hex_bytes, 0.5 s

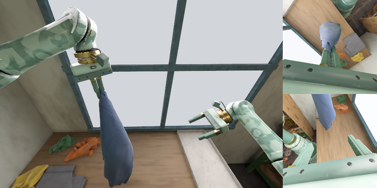R 274 430 356, -82 57 -3, -4 0 100, 93. L -149 207 326, 9 99 -4, -81 5 -58, 3. Base. Head 0 32. Camera 1678, 0 53 85, 100 0 0

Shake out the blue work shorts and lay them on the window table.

75680398A7ED83C8122007E97FF7DB7BC7CFB9DFFE800800800800800
